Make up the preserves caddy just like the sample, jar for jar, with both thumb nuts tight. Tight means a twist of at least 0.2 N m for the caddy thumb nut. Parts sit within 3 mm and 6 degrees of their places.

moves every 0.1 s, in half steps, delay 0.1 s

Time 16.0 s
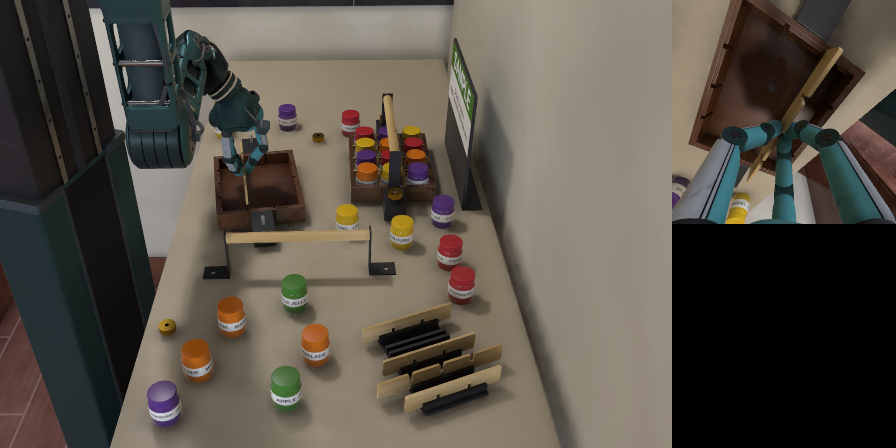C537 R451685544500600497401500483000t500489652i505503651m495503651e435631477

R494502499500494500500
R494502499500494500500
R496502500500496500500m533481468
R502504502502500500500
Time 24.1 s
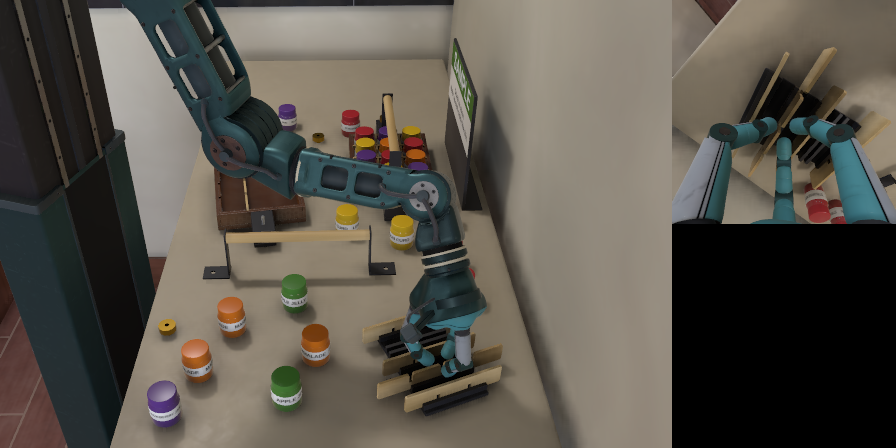C537 R535692427500600501460499592016t500482651i513508650m487508650e467624465

R500508502t500504499i494497498m505497498
R500504502t500493504i511506506m489506506
Ri508505504m492505504
Rt500494503
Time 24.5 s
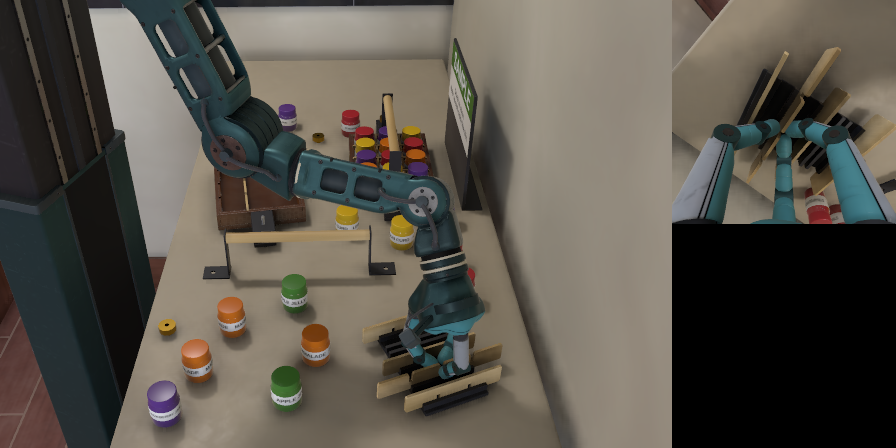C537 R535694427500600501460499592012t500484651i512507651m488507650e467624465

Rt500502500i499499501m501500501
Rt500506500i496498500m504498500
Ri495497500
Rt500506500i495497500m505497500
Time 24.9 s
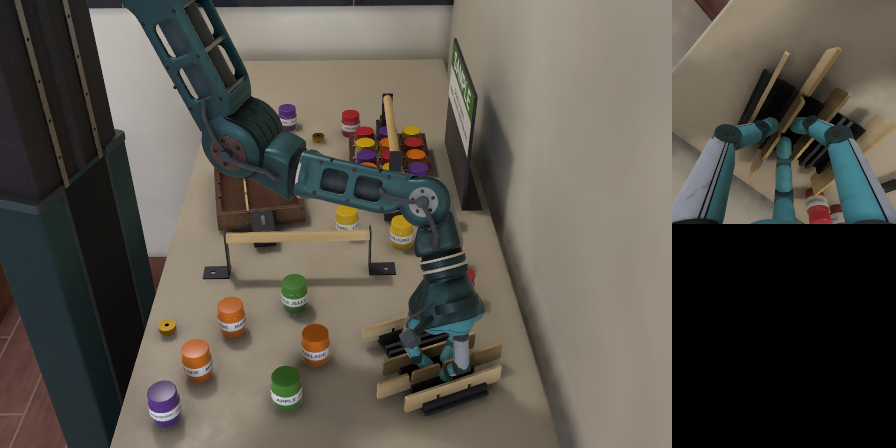C537 R535694427500600501460499592016t500485653i515508653m486508653e467624465

Rt500506499i494497499m504498500
Rt500506500i493496499m504497500
Rt500501500i493496499m505497500
Rt500500499i492495498m505497499
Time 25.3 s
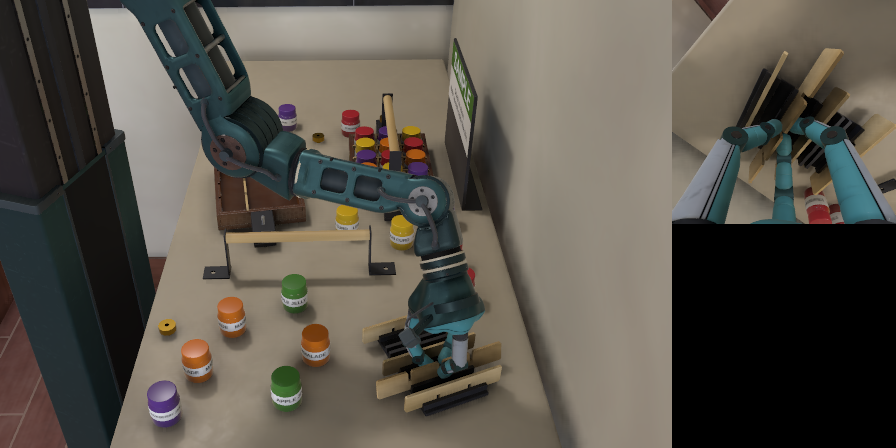C537 R535693427500600501460499592009t500489654i513507655m489506653e467624465

R502500500i491495498m506496499
R502494500t500510496i488493493m509495495
R502484498t500522489i474485481m522487484
R500466500t500532480i466480467m532481469
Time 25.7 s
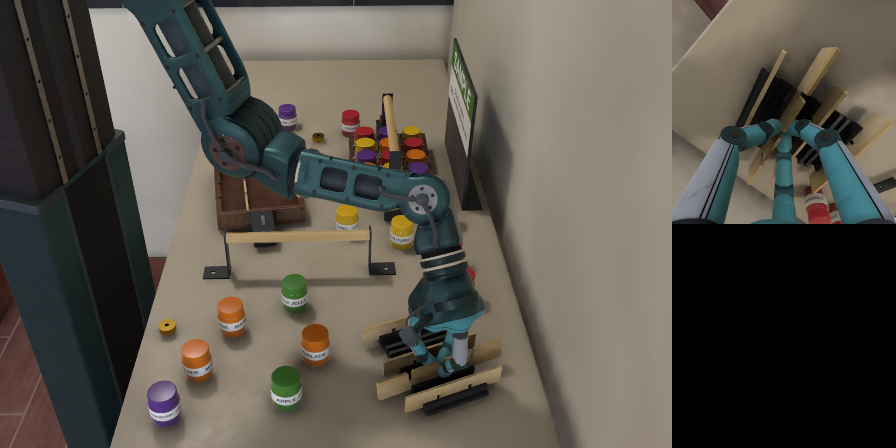C537 R535692427500600500460500592002t500488653i507504653m493504653e467624465

R496450506t500533477i465480465m534480466
R486430525500494500500m533481467
R472420548500486500500
R460432569500478502500
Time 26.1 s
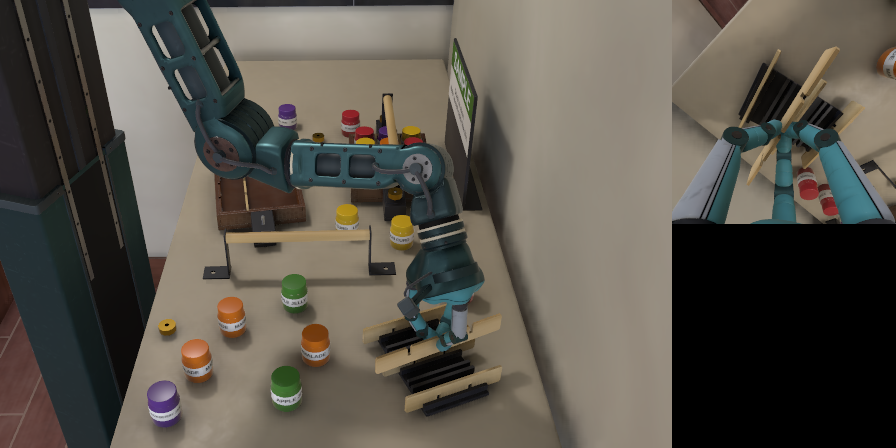C537 R533680431501600500458500591000t500489653i505503652m495503651e464625466

R450452586500472502500
R446472594500468502500
R444484596502468502500
R441492597502468502500
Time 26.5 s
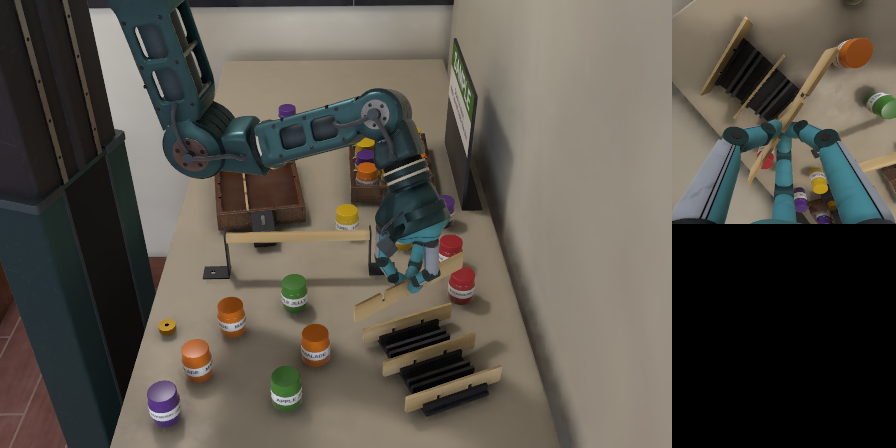C537 R523671449500600499440501580000t500489653i505503652m495503651e451629473

R441498599502468500500
R443502600502468500500
R443502602502468500500
R441502601502466502500
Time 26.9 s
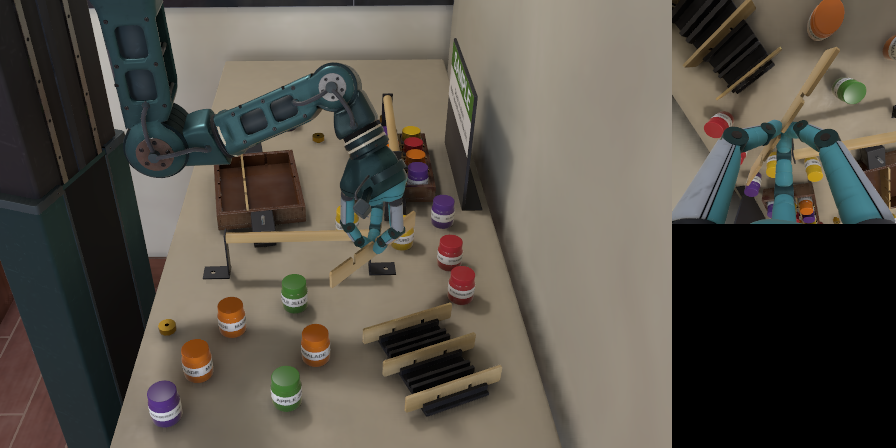C537 R510670469500600499423501564000t500489653i505503652m495503651e435631475

R439502599502466502500
R437502599502468500500
R437502599502468500500
R441504599502468502500
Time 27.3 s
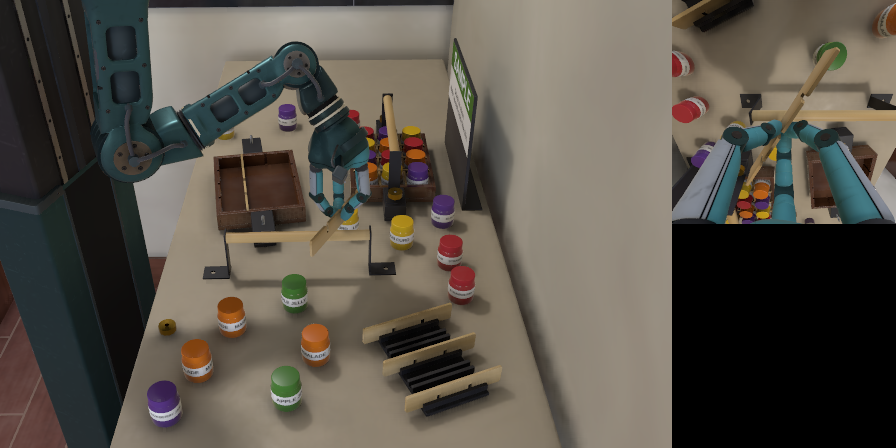C537 R497670490501600499410501544000t500489653i505503652m495503651e425630471

R443506598502468502500
R443506600502468502500
R441506601502468502500
R441506601502466502500
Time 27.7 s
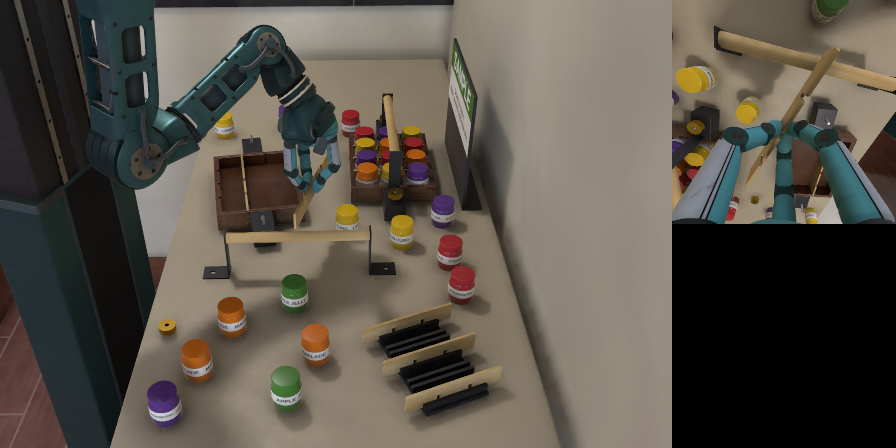C537 R485671511500600499402501522000t500489653i505503652m495503651e426630465

R439504601502466502500
R437506601502468502500
R437512601502470502500
R444524592502472502500
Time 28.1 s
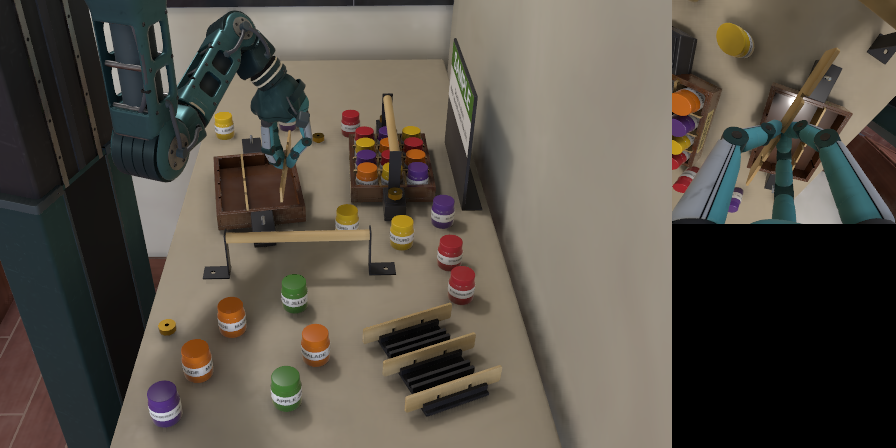C537 R471672532500600499400500498000t500489653i505503652m495503651e433631470

R455536576502474502500
R471542552502482502500
R486540527502492500500
R495532510
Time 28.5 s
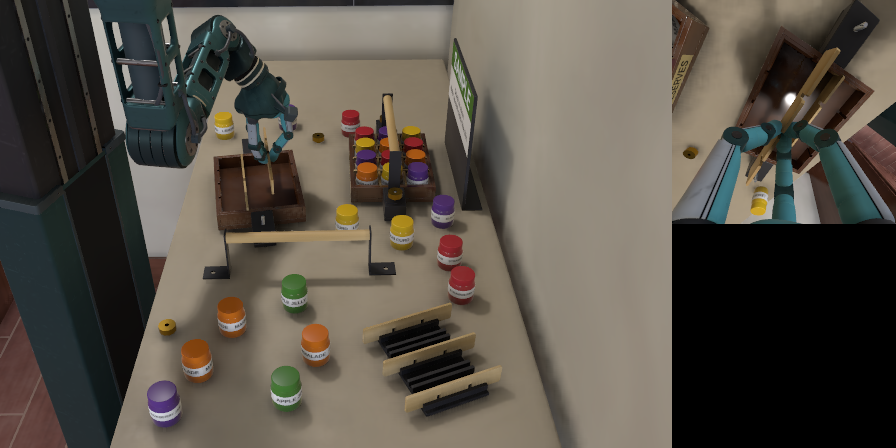C537 R463679545500600499402500482000t500489653i505503652m495503651e436631478

R498522502
R500512500
R500508500
hold
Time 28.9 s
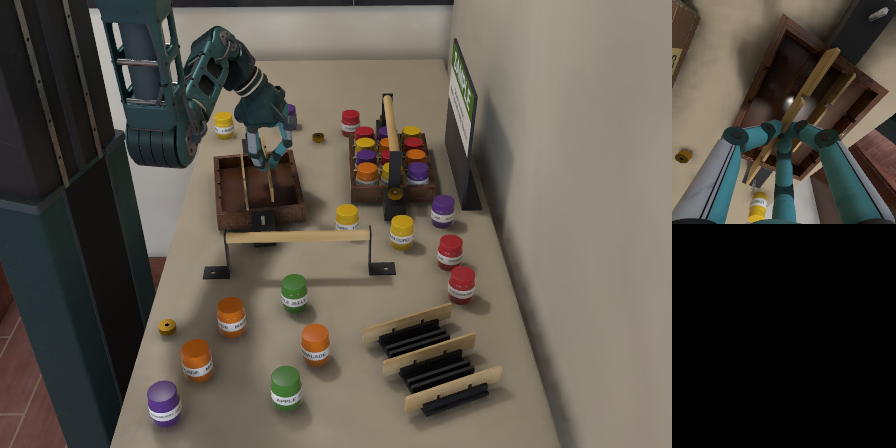C537 R463683546500600500402500482000t500489653i505503652m495503651e436631478

hold
hold
R502502500502498500500
R504506500502496500500
R504508498504496498500
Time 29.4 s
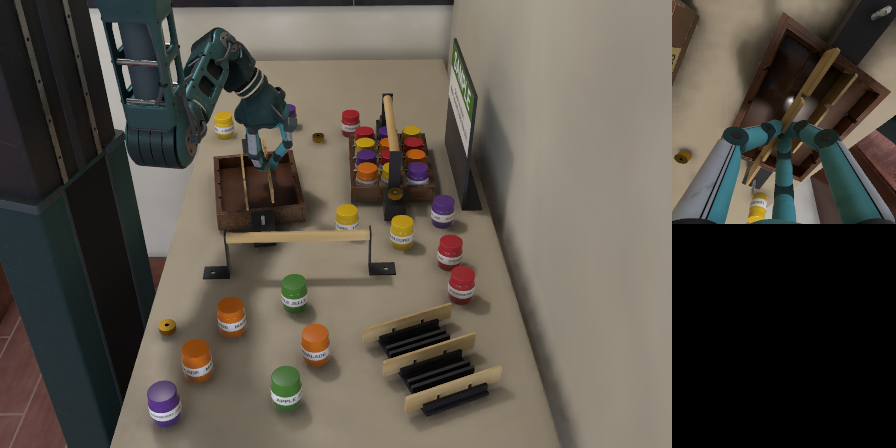C537 R463684546500600500402500482000t500489653i505503652m495503651e436631478

R502508498
R500508498
R498506498500504500500
R494504497500508500500
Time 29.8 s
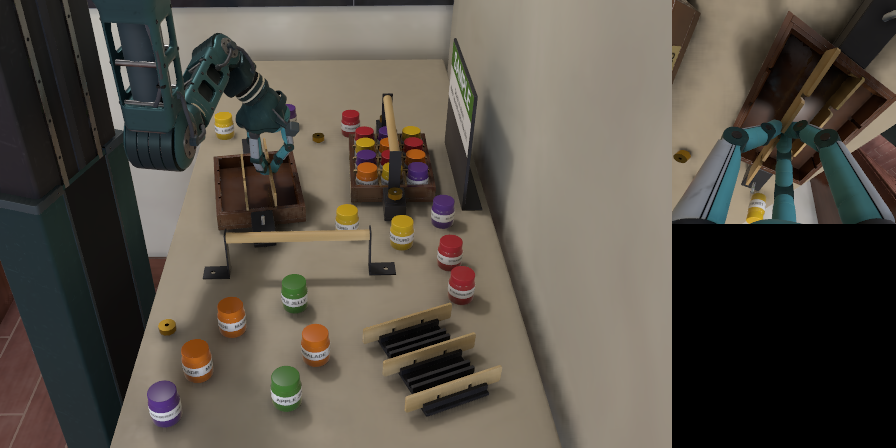C537 R463686546501600502402501480000t500489653i505503652m495503651e435631476

R494504499
R496504500500504500500
R502504500498502500500
R506504501498498500500
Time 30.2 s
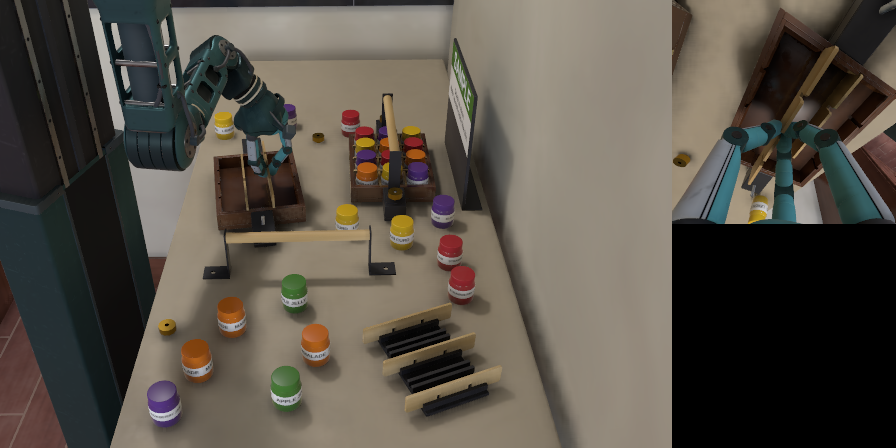C537 R463686546501600502401501484000t500489653i505503652m495503651e435631476

R506504501496498500500
R502504500496498500500
R498504500496496500500
R496504500498494500500
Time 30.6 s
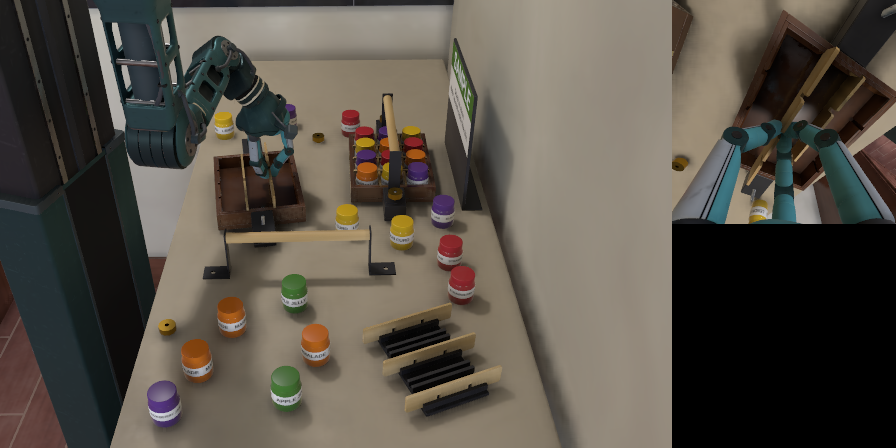C537 R463687546501600499402501483000t500489653i505503652m495503651e436631478

R496502500498494500500
R496502500
R498502500498500500500
R502504502496504500500
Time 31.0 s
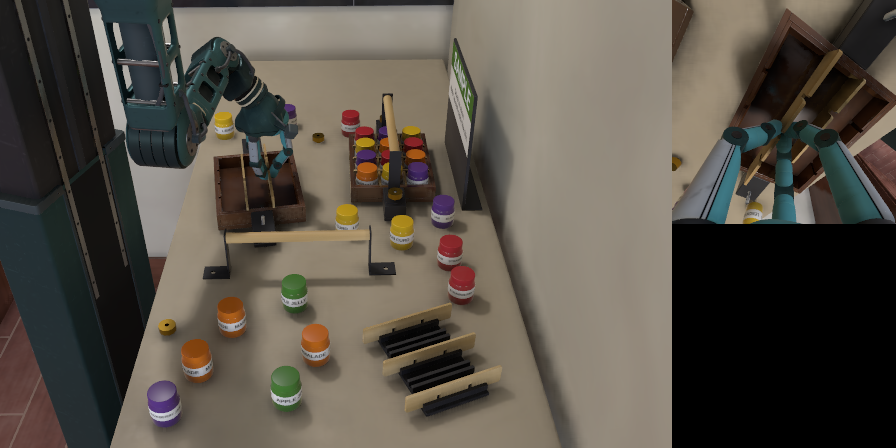C537 R463688546501600498402501479000t500489653i505503652m495503651e436631478

R502504502496504500500
hold
hold
hold
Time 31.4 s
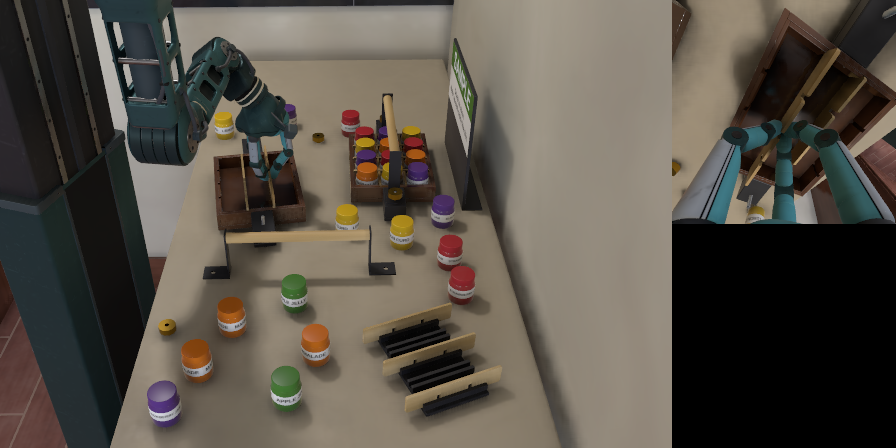C537 R463689546501600496402501481000t500489653i505503652m495503651e436631480

R502500500498500500500
R502502500
R500506500
R500510500
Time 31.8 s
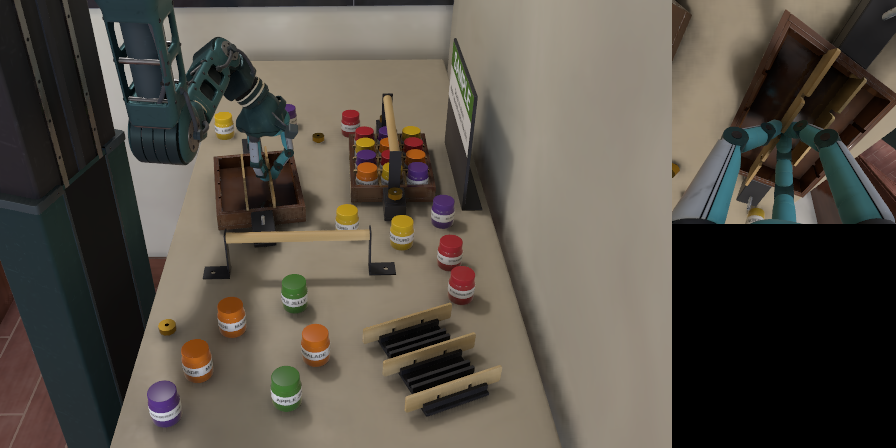C537 R463689546501600495402501481000t500489653i505503652m495503651e436631480

R500512500
R500512500
R500512500
R500510500
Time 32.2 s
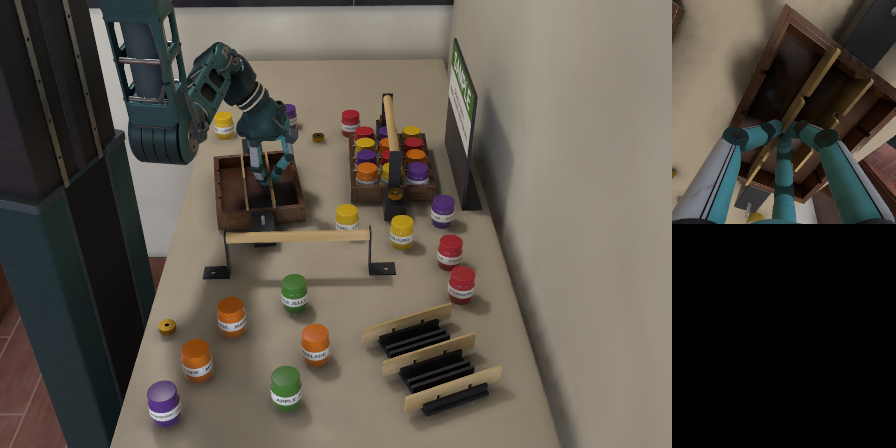C537 R463692546502600495402501481000t500489653i505503652m495503651e436631480

R500510500
R500508500
hold
hold
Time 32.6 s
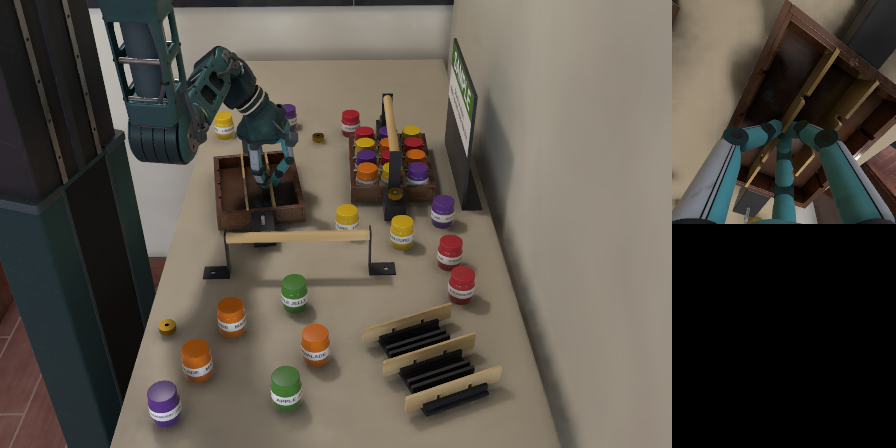C537 R463693546502600495402501481000t500489653i505503652m495503651e436631480

Rt500524485i474485478m525486479
Rt500507496i492495495m508495495
R500502500t500499500i501500500m499500500
R500500502t500499500
R502500502t500499500i501501500m499501500
R502496500t500499499i501501499m499501499
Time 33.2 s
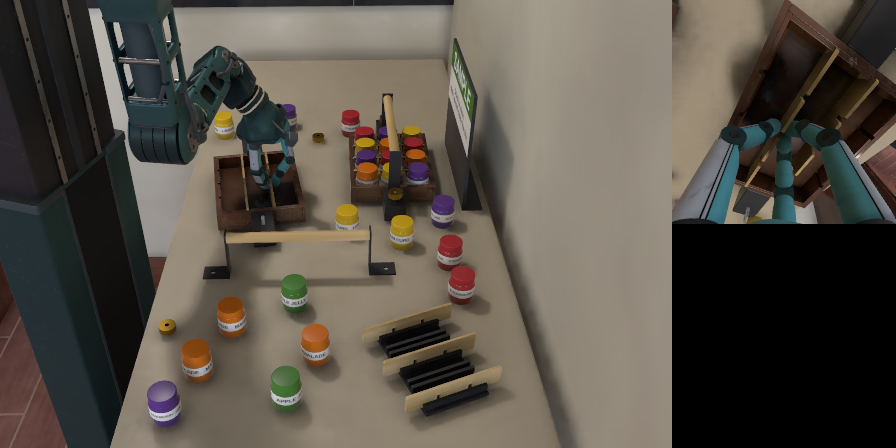C537 R463693546502600495402501481003t500487654i507504652m493504652e436631480

R502486500t500495499i506504499m494503499
R502476498t500488499i513507499m488507500
R502462498t500491500i514508500m486508501
R503450494500504500500t500496500i509505501m491505501
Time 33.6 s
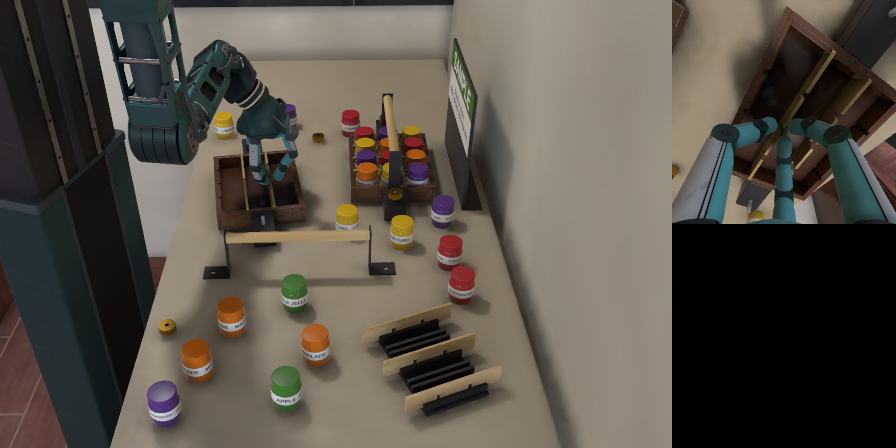C537 R464689546502600495402501481020t500479653i515509651m485508651e436631480

R514436477500514500500i502501501m497502501
R526430456500526500500
R540440433500540500500m501499500
R549458416500550500500
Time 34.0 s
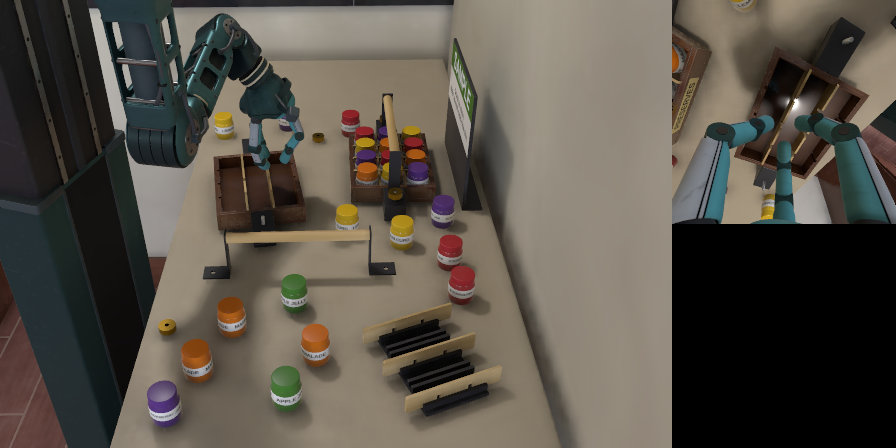C537 R467675540501600496400501495030t500477653i520512652m480512652e436631478

R556474408500554500500
R556484408500556500500
R556492410500558500500
R556498410498558500500
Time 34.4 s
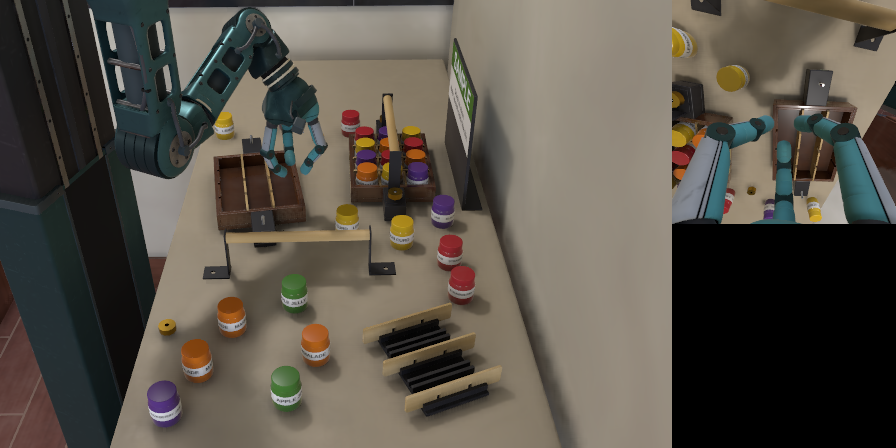C537 R479670521499600497406500534029t500477653i520511652m480511652e434631473

R556502408498556500500
R556502404498556498500
R556502404498558498500
R556500406498558498500
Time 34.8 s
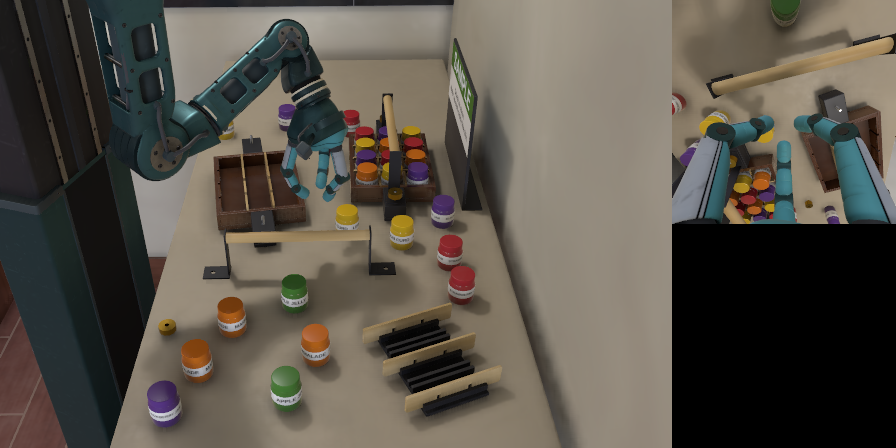C537 R491670501497600498428499570029t500477653i520511652m480511652e432631472

R558500407498558498500
R558502407498558498500
R558502405498556498500
R559502403498556498500
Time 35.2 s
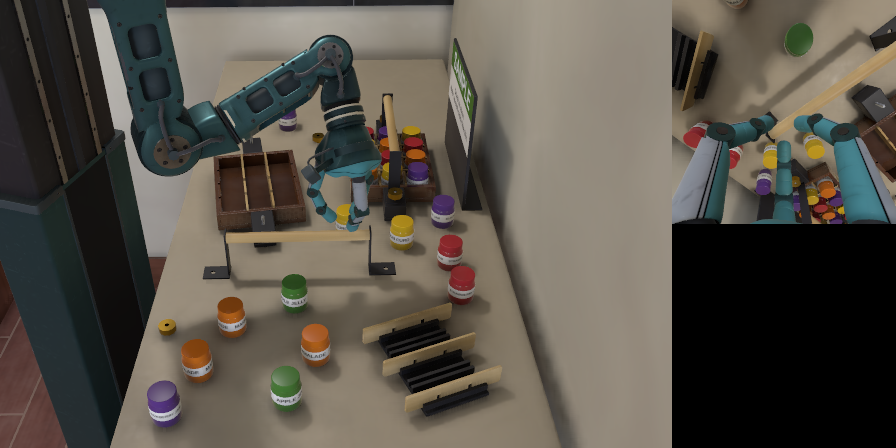C537 R503670482498600500464499593029t500477653i520511652m480511652e437631476

R558502405498558498500
R558502407498558498500
R558502405498558500500
R558504405498558500500
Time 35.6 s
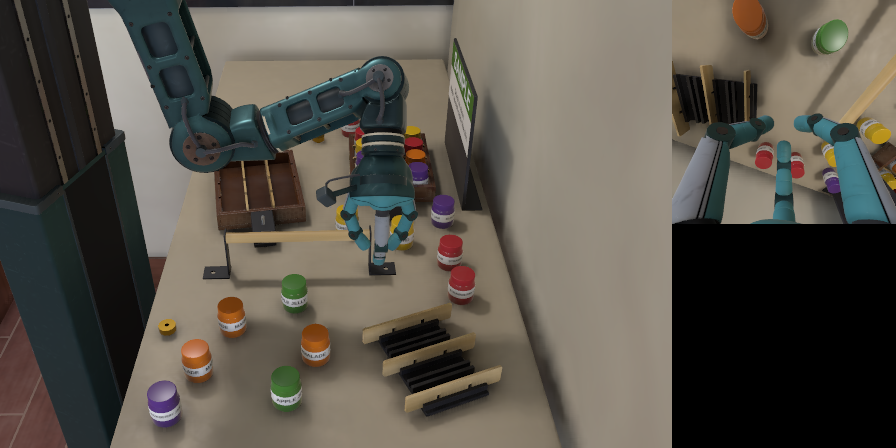C537 R515670462499600501505499600029t500477653i520511652m480511652e451629477

R558506407498556500500
R558512409496554498500
R551526416496550498500
R542538429498542498500
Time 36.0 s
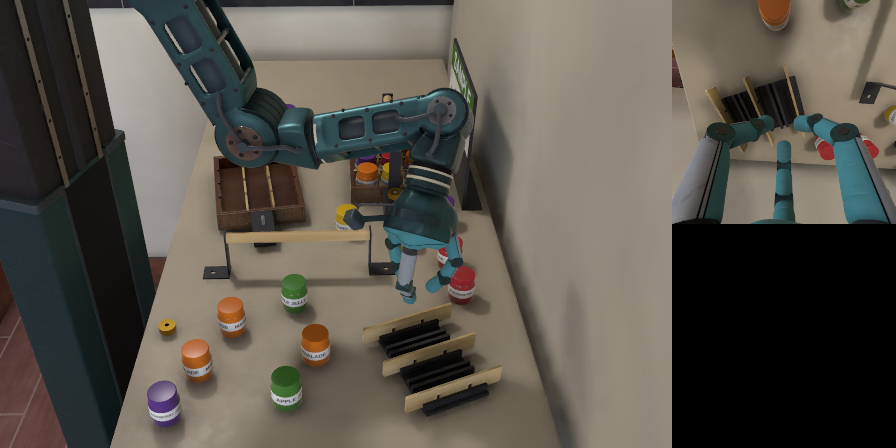C537 R528673442499600501544500590029t500477653i520511652m480511652e470623470

R526542456498528498500
R512540479498514498500
R503530494
R500518500
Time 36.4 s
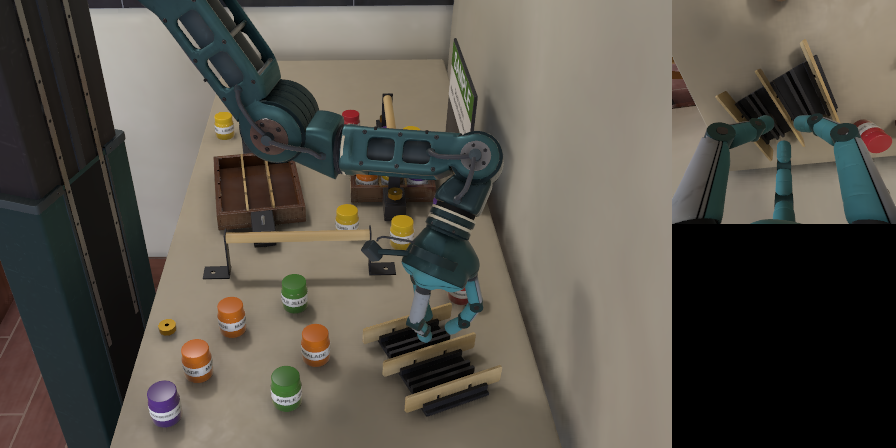C537 R533682434500600500560500580029t500477653i519511652m480511652e480618464

R500510502500500500500
R500508502
hold
hold
